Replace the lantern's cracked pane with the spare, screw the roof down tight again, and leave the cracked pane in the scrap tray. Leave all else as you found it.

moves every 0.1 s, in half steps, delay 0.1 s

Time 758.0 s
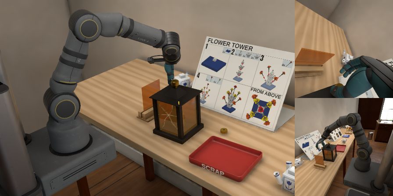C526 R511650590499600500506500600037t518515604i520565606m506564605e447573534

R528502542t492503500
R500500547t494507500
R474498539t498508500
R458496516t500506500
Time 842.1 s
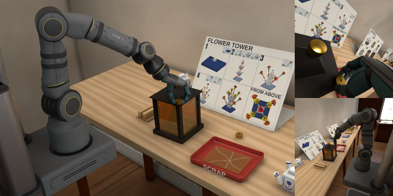C526 R514651545499600500599501484017t511524604i520554605m505553604e425565522

R504500501500578500500
R504500501500578500500
R504500501500578500500
R502498500500578500500
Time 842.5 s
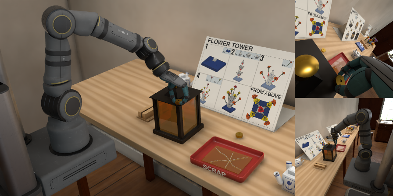C526 R514651546500600500583500444016t510524604i520553605m505553604e429566529

R502498500500578500500t509520493
R502500500500576500500
R502500500500562500500
R502500500500546500500
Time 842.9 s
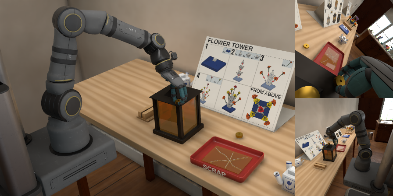C526 R514651546500600500551500414016t508524604i520553605m505553604e435569537

R502500500500494500500t512520493
hold
hold
hold
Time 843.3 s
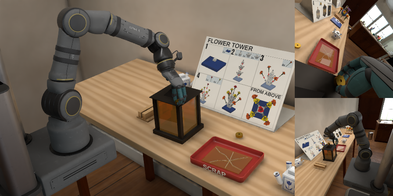C526 R514651546501600499543499410016t509525604i521553605m505554604e436570539

hold
R502500500500500500500t512520493i497490497
hold
hold
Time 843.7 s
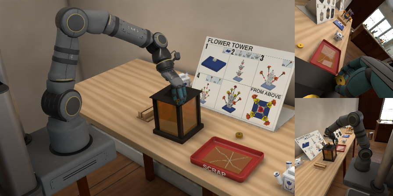C526 R513651546501600499546499411016t510524604i520554605m505554604e436569539

hold
Rt511518494i499490497
Rt505508498i499496499m500497499
Rt500499500i500501500m500501500
hold
Rt501499500i500502500m500502500
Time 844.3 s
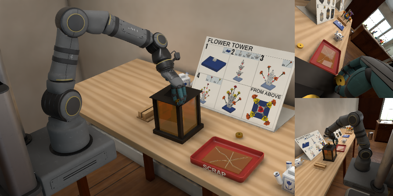C526 R514651546501600499546499411019t509523604i520555605m505554605e436569538

Rt501499500i500502500m500502500
Rt501497500i500504500m500504500
R502500500t503491500i500508500m500509500
Rt503491500
Rt502495500m500505501
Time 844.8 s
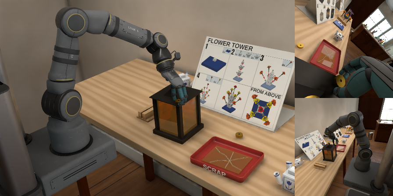C526 R514651546501600499545499411032t511517604i520561605m505561605e436569539

hold
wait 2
R500484500
R502464500502498502500
R512452500502488500500
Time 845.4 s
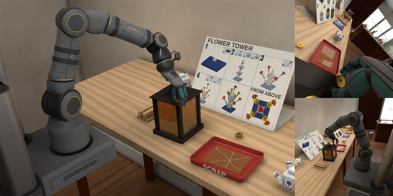C526 R514651546501600499545499411038t512514604i520564605m505564606e436569538

R528456497500476500500
R546476498500464500500
R560498497500458500500
R565514501500454500500
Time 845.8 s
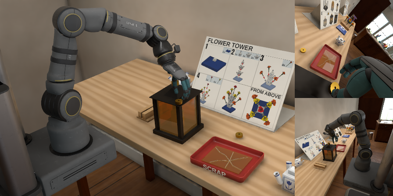C526 R517644546501600500555500416038t512514604i520564605m505564606e434568536

R567524500500454500500
R565526503500452500500
R567528500502452500500
R565530501502452498500
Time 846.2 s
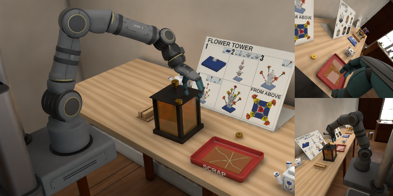C526 R528647546500600500574500433038t512514604i520564605m505564606e439570537

R565532503502454498500
R563534503502454498500
R563534503500454500500
R563536499500452500500
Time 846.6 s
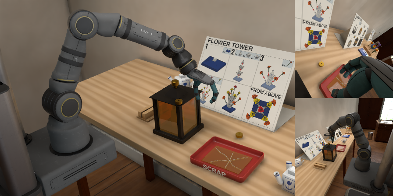C526 R539652546500600500590500455038t512514604i520564605m505564606e445572538

R565538499500452500500
R562540497502452500500
R560540497502454500500
R559542498502454500500
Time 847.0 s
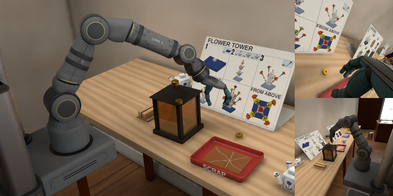C526 R549658546499600500598501481038t512514604i520564605m505564606e454577536

R559544498502454498500
R557546500502452498500
R553546501502452500500t501500500
R549548501502452500500
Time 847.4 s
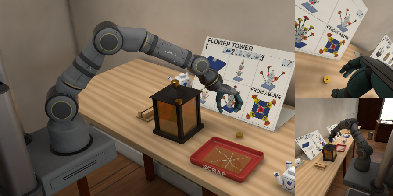C526 R559665545499600500600501508038t512514604i520564605m505564606e464583528

R543552501504454499500
R535558500504456499500
R528562499502456500500
R518556499502462500500
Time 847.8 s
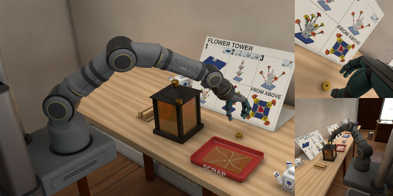C526 R566673545499600500594501534038t513514604i520564605m505564606e474594518

R512546500502468498500
R504528499502480498500
R502516500
R500504500500496500500
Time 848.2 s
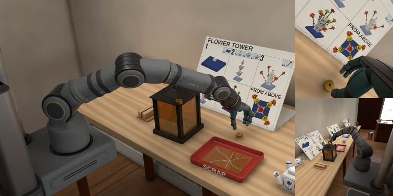C526 R569682545500600500586500552038t513514604i520564605m505564606e478604511

hold
hold
hold
hold
R496520501
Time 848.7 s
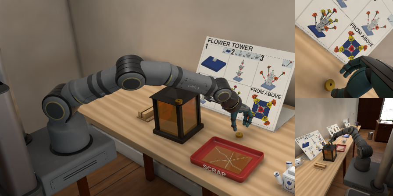C526 R569682545500600500585500553038t513514604i520564605m505564606e479605511

R492538501t500502500i500497500m501497500
R490552502t500505500i500495500m501495500
R494548503i500495500m500494500
R498534502t500504500i500495500m500494500
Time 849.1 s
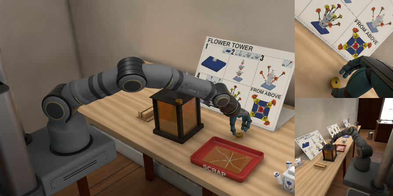C526 R568688545499600501585500553032t513516604i520561605m506561606e479607511

Rt500503500i500495500m500494500
Rt500503500i500495500m500494500
Rt500503500i500495500m500494500
Rt500504500i500495500m500494499
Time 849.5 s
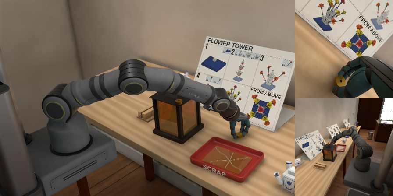C526 R568691545500600501585500553022t513520604i520555605m506554606e480609511

R500498500t500499500i500495500m500500499
R500494500t500501500i500499500m500498499
R500486500t500507499i500498499m500496499
R500474500t501513497i499497498m499493498
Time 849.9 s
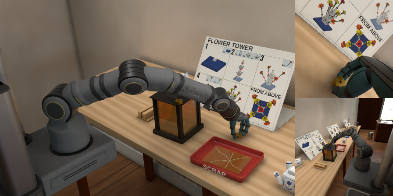C526 R568691545500600500585500553021t513519605i520552606m506552605e480609511

R500466500t501512497m499494498
R500466500i499495499m500493498
R500470500
R498480500m500493497
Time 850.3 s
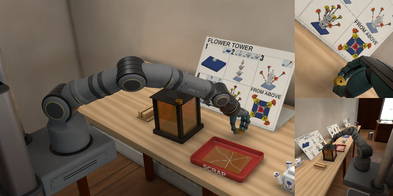C526 R568686545500600500585500553018t513521604i520552605m506552606e479606511

Rt500511498
Rm499493497
Rt500512497
hold
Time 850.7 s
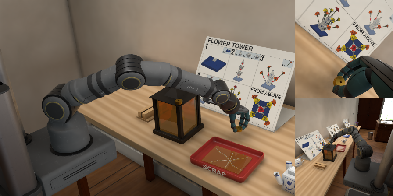C526 R568684545500600501585500553018t513521605i520551605m505552606e478605511

hold
R500472500500494500500t500513497i499495498m500493497
R500440500500490500500
R493402505500484500500
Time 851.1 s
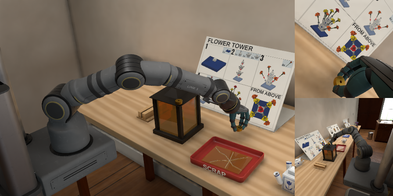C526 R568682545500600500584500554018t513521604i520551605m505552606e478604511

R480382514500480500500
R462374525500478500500
R446376538500476500500t500514497m499492497
R430390551500476500500t500515496i499494498
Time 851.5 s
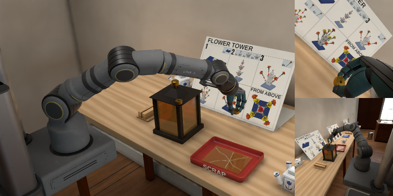C526 R564664548500600500578500563018t513521604i520551605m506552606e474597509

R415408562500476500500
R405434572500476502500e445440500
R399454581500474502500
R395470582500474502500
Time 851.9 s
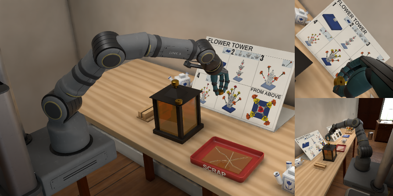C526 R551649558500600500568499573017t513521604i520551605m505552606e465585509

R393476582500476502500
R388478581500476502500
R388476579500476500500
R388478579500476500500
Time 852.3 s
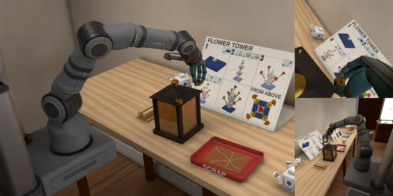C526 R533645571500600501557500582017t513521604i520551605m505552606e456577511

R390484578500476502500
R409494569500480502500
R431502555500484502500
R461504533
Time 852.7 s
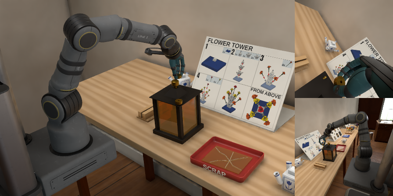C526 R516642584500600500546500589017t513521604i520551605m505552606e447572514

R482502515
hold
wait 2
R500502500
R500506500
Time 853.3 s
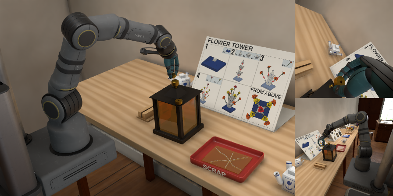C526 R512643587500600501544500590017t513521604i520551605m505552606e446571515

R500512500
R500514500
R500514500
R500514500
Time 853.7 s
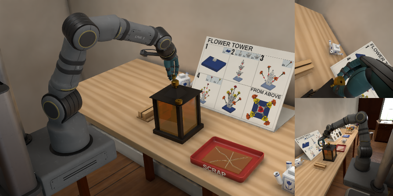C526 R512645587500600501544500590017t513521604i520551605m505552606e446571515

R500514500
R500514500
R500512500
R502512500
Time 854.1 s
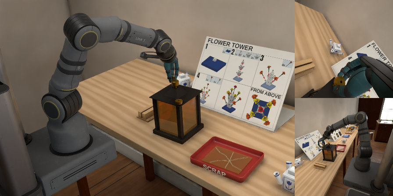C526 R512647587500600501544500590017t513521604i520551605m505552606e447571515

R502512500
R502512500
R500512500
R500510500
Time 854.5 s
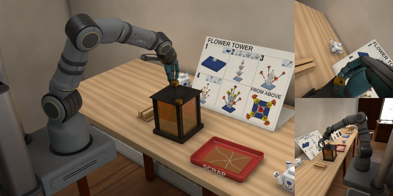C526 R512649587500600501544500590017t513521604i520551605m505552606e448572515

hold
hold
R500500500
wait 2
Rt500507498i500497499m500495498
Rt501500500i500500501m500499500
Rt500499500i500501500m500501500
Rt500499500i500502500m500502500
Rt500498500i500502500m500502500
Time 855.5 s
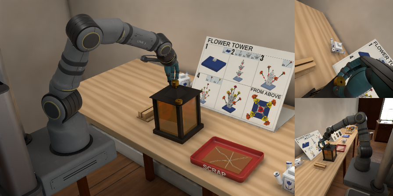C526 R512650587500600501544500590021t513519604i520552605m505554606e449572515

Rt500497500i500503500m500503500
Rt500493500i500510500m500511499
Ri500510500
Rt500497500i500508500
Rm500502500
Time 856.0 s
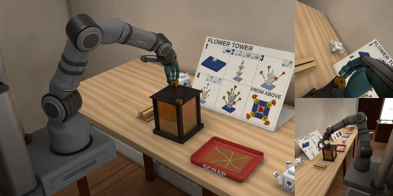C526 R512650587500600501544500590035t512514604i520561606m505563606e449572515

Rt500501500
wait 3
R507500505
R510502512
R500502524
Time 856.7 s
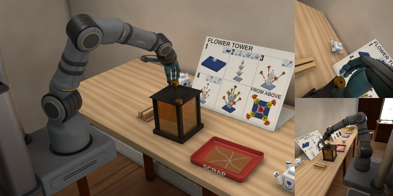C526 R512650587500600501544500590038t512514604i520564606m505565606e449572515

R488500535
R492500544
R509500549
R531500539t501506500
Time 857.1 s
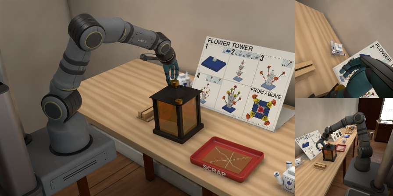C526 R511650592500600500544500590042t512509605i520564606m505565606e450573517

R548502520
R549500491t498507500
R543502470t496504500
R523500455t495501500
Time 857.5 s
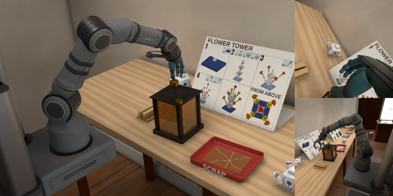C526 R517650596500600500544500590034t516518605i520564606m505565606e455576520

R498500452t495498500
R473498464t499497500
R456496481t500496500
R454498506t501497500
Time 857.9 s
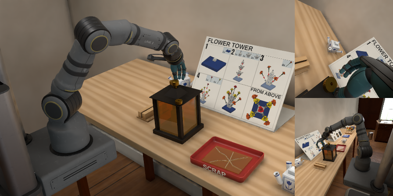C526 R517650589500600501544499590034t510517604i520564606m505565606e454575516

R458498528t504497500
R479500544t506499500
R503498550t507503500
R529498539t505506500
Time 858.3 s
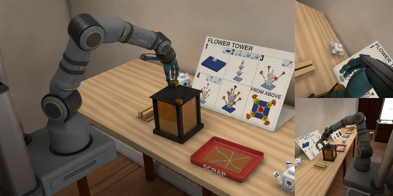C526 R511650592500600500544500590044t512508605i520564606m505565606e450573517

R546500520t501508500
R548500494
R542500472t495504500e523516482
R521500458
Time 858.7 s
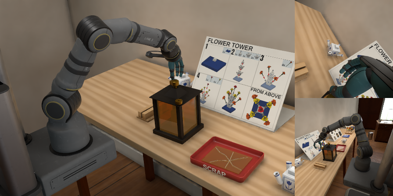C526 R517650596500600500544500590035t519517604i520564606m505565606e455575520

R498500454t494498500
R475500462t495496500
R460500479t497495500
R456500506t500494500
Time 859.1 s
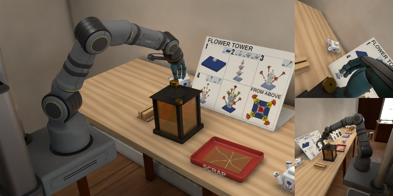C526 R517650589500600501544499590034t510518604i520564606m505565606e454575516

R462498529t502496500
R482500546t505498500
R503500550t507502501
R528500542t506507500
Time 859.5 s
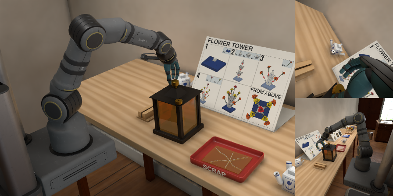C526 R512650592500600500544500590047t510505604i520564606m505565606e451573517

R547500522t503511500
R550498495t499512500
R543498470t495509500
R523500455t494504500
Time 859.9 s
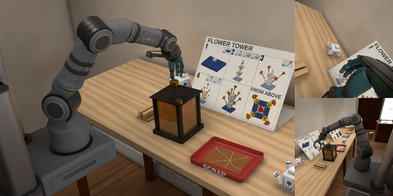C526 R518650596500600500544500590035t518517604i520564606m505565606e455576520

R498500456t496500500
R474500468t498497500
R460500481t499496500
R461502485t501495501
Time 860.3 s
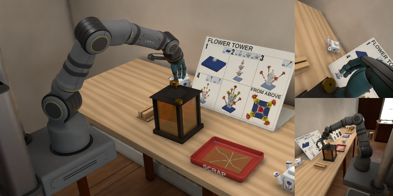C526 R517650589500600501544499590034t511518604i520564606m505565606e454575516

R469502485498500500500t503496501
R481502487t505498501
Rt502500500
R499500496
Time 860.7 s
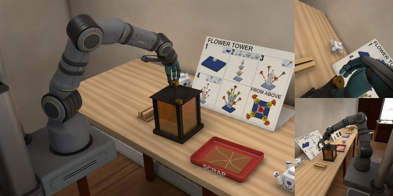C526 R512650587500600500544500590039t513513605i520564606m505565606e449573515

hold
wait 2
R505500507
R507500515
R497500527
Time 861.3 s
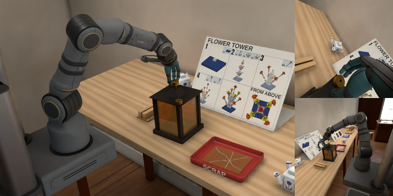C526 R512650586500600500544500590038t513514605i520564606m505565606e449572515

R486498537
R492498544t500501500
R507498550
R532498541t501506500
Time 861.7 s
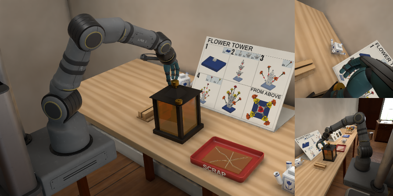C526 R511650591500600500544500590042t512510605i520564606m505565606e450573517

R547500524t499507499
R548500496t497507499
R539500471
R516500454t498500500
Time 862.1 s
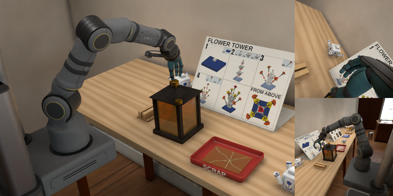C526 R517650596500600500544500590036t514516604i520564606m505565606e455576520

R494500452t500498500
R471500462
R456500479t501496501
R452498504t502495501
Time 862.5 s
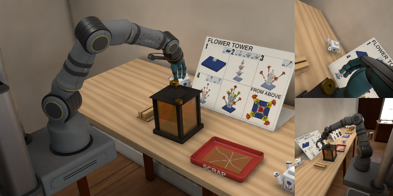C526 R518650589500600500544500590034t511517604i520564606m505565606e454575516

R458498528
R482498546t505499500
R506502548t503501500
R531502537t501502500
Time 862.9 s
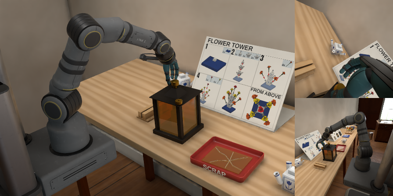C526 R511650592500600500544500590040t513511605i520564606m505565606e449572518

R544502519t500503500
R546502494t498503500
R541502470t495503499
R523502455t494501499
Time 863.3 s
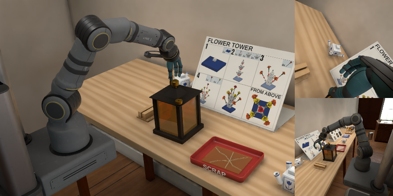C526 R516650596500600500544500590037t518514605i520564606m505565606e455575520

R501502451t493497500
R475502462t495494500
R460502479t497492501
R454500506t500493501
